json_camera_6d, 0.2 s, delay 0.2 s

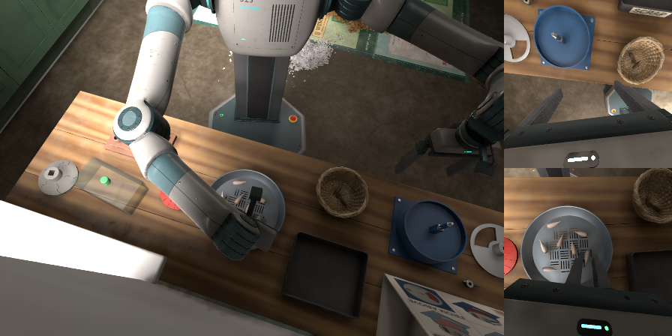R 15 144 809, 17 6 98, 87 46 -18, 21. L 454 4 768, -3 40 92, -100 -5 -1, 128. Base. Camera 851, 2 -40 -91
{"right": {"position": [0.015, 0.144, 0.809], "rotation": [0.459, -0.888, -0.026, 0.872, 0.456, -0.178], "gripper": 0.021}, "left": {"position": [0.454, 0.004, 0.768], "rotation": [-0.041, 0.914, -0.403, -0.999, -0.048, -0.008], "gripper": 0.128}, "base": [0.000, 0.000, 0.000]}

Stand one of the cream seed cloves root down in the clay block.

{"right": {"position": [0.014, 0.145, 0.813], "rotation": [0.474, -0.879, -0.044, 0.860, 0.473, -0.189], "gripper": 0.021}, "left": {"position": [0.454, 0.004, 0.768], "rotation": [-0.041, 0.914, -0.404, -0.999, -0.048, -0.007], "gripper": 0.128}, "base": [0.000, 0.000, 0.000]}
